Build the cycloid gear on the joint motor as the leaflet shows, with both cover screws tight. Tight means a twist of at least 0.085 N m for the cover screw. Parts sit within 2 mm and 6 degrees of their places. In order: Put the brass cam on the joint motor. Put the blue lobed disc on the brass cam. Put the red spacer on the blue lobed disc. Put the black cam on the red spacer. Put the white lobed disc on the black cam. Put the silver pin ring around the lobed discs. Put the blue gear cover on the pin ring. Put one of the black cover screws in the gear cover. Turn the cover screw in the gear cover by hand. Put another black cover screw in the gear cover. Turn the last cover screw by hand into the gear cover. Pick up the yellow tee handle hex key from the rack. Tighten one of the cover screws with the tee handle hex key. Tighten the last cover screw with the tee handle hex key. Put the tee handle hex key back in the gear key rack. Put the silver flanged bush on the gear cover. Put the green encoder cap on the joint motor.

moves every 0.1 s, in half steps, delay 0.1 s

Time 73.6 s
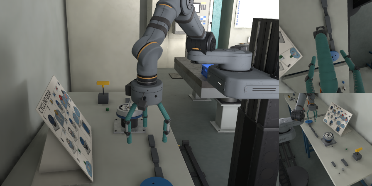C518 R504602450502600510585493552120e529491482

R513514414503512501500
R516514415503512503500
R518518419502510504500
R515526428501508502500
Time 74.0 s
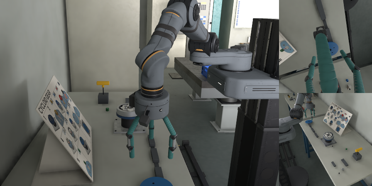C518 R508605432502599513590492544120e531500467

R511536443501508502500
R507546456501506502500
R505550461501504502500
R503548466501504502500
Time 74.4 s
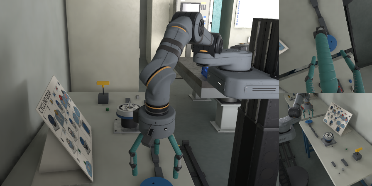C518 R510614420503599515592492539120e533511455

R501544478
R501540491
R501536502498500501500
R502534504
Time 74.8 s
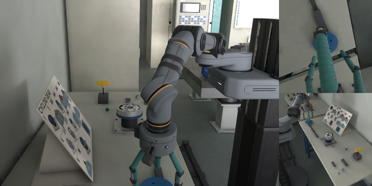C518 R511623416502599515592492537120e534521450

R502530504
R501522502
R501512502
hold
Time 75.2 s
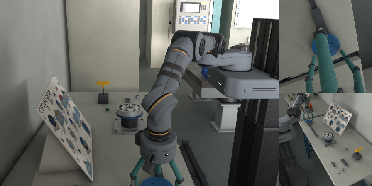C518 R511629417502599515592492537120e534524450

hold
hold
R499500498
R499502498500500500482
hold
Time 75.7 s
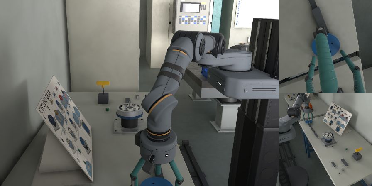C518 R511629417502599515592492537120e534525450

hold
hold
hold
hold
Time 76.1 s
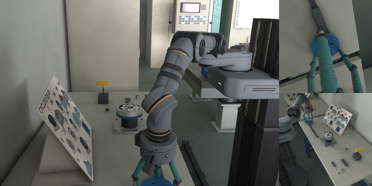C518 R511629417502599515592492537107e534525449

hold
R500500500500500500490
hold
hold
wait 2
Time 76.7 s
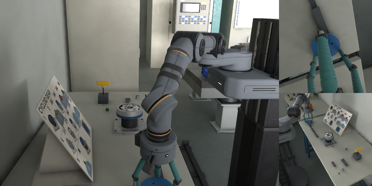C518 R511629417502599515592492537107e534525449

R499490498
R498478496
R499464494
R498456496
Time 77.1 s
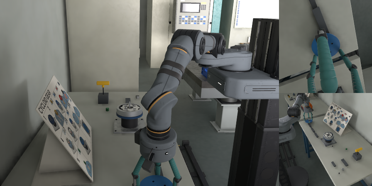C518 R511626416502599515592492537106e534524450

R496452510500498500500
R494454531499496498500
R490452548497494499500
R489450557497492499500
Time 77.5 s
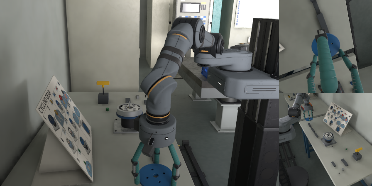C518 R510617420502599514592493539106e533515453

R490450559497490499500
R491452560497490497500e492448562
R488456564497490497500
R483460568499492498500
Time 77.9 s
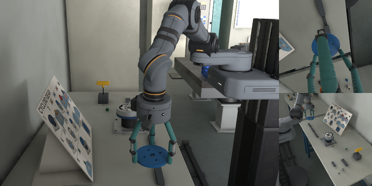C518 R507606432501599510588494547106e532502465

R485472576499492498500
R485484582499490498500
R483486588497488499500
R483484588497488499500
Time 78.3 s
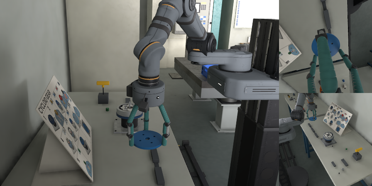C518 R504601449501600509585495553106e530492479

R484484585497490499500
R486486584499490498500
R486486584499490498500
R486486584497490499500
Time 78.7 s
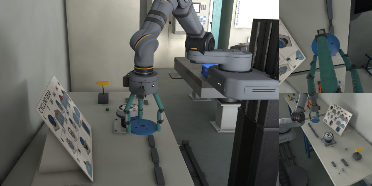C518 R500598468500600506580496560106e529485494

R485486587497490499500
R483488588499490498500
R483488588499490498500
R483488588497490499500
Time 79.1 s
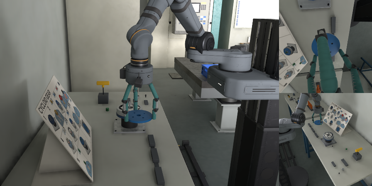C518 R497595486500600504575497566106e528480508

R485486587497488499500
R484486585497488499500
R486486584498490501500
R487486586498490501500
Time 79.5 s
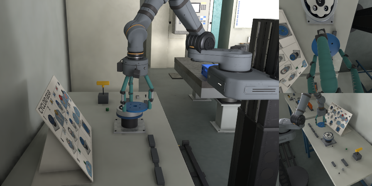C518 R493593505501600501568499573106e528477523

R487486586498490501500
R486490584499492498500
R484496574500494500500
R484504565500496500500
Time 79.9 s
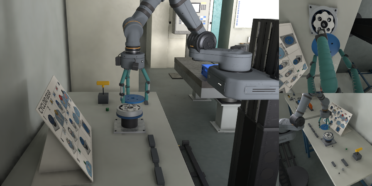C518 R490590523501600500563500578106e529475536

R489508561
R490510559
R492514547
R495520535
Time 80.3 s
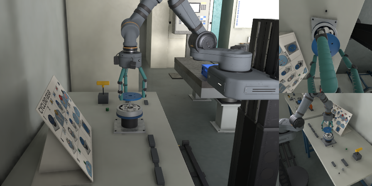C518 R488593536501600500562500578106e528476544

R498524516
R502524504
R502524499e493516503
R502522499
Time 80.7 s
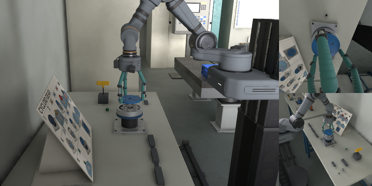C518 R487598539501600500562500578106e525478546

R500518500
R498512501
R499506498
hold
